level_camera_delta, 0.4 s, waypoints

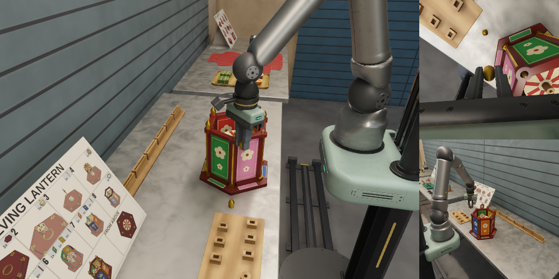R 93 479 773, -1 100 0, -55 0 84, 18. Base. Camera 1514, 0 52 86, 100 0 0

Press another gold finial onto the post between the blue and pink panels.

R562466574500500499482 B500500500
